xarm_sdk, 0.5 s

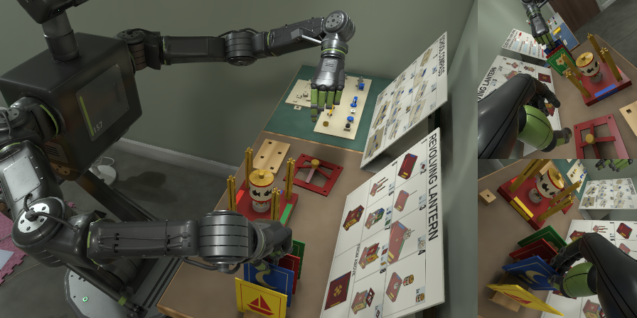R 623 -242 919, 24 0 -97, -1 100 0, 0, tips 15 41 124, 24 54 125, 6 54 125, -9 40 58, -21 40 53. L 602 190 981, 1 -21 -98, -7 98 -21, 22, tips 15 -21 124, 15 -73 125, 7 -43 74, -10 -40 66, -22 -39 59. Base. Camera 747 -643 1540, -30 70 -65, 92 38 -2
right.set_servo_cartesian([623.4, -241.7, 919.3, -180.0, 14.1, -179.6])
right.set_gripper_position(0)
right.move_thumb(15.2, 41.3, 124.2)
right.move_index(24.0, 54.5, 125.3)
right.move_middle(5.8, 54.3, 124.8)
right.move_ring(-9.4, 39.9, 58.3)
right.move_little(-21.1, 39.8, 52.7)
left.set_servo_cartesian([602.1, 190.1, 980.5, -167.9, 0.0, -175.9])
left.set_gripper_position(194)
left.move_thumb(15.0, -21.1, 124.4)
left.move_index(15.3, -72.5, 125.1)
left.move_middle(6.7, -43.5, 73.7)
left.move_ring(-10.1, -40.3, 66.1)
left.move_little(-21.7, -39.3, 59.1)
base.move(0.0, 0.0, 0.0)

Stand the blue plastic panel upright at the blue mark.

right.set_servo_cartesian([623.6, -240.3, 941.3, -180.0, 14.1, -179.7])
right.move_thumb(16.2, 52.4, 120.4)
right.move_index(22.4, 48.9, 123.5)
right.move_middle(5.5, 48.7, 122.1)
right.move_ring(-10.2, 41.7, 56.4)
right.move_little(-21.1, 40.8, 51.0)
left.set_servo_cartesian([602.0, 190.1, 980.5, -167.9, 0.0, -175.9])
left.set_gripper_position(197)
left.move_thumb(15.2, -20.8, 124.4)
left.move_index(15.4, -72.6, 125.1)
left.move_middle(6.7, -43.4, 73.7)
left.move_ring(-10.1, -40.4, 65.8)
left.move_little(-21.3, -38.7, 59.9)
base.move(0.1, 0.1, 0.0)
